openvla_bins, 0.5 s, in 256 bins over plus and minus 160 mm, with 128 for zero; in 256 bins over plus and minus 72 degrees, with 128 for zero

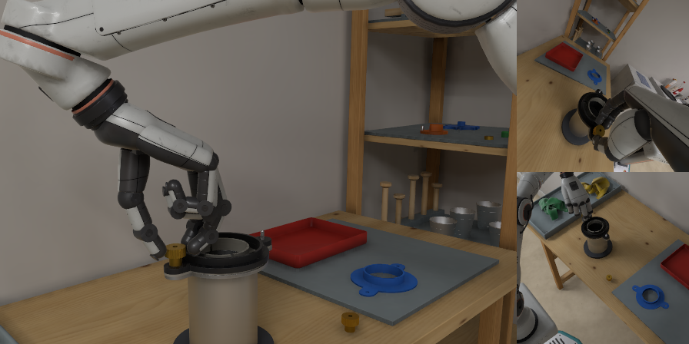R -111 92 682, 4 98 20, 88 -13 46, 24, tips 22 45 175, 33 91 177, 9 91 177, -14 57 91, -30 56 82. Base. Camera 404, 0 -98 -18

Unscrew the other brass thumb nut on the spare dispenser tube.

128 128 128 128 128 128 7 129 138 125 127 121 127 128 122 126 128 129 123 128 129 125 128 128 128
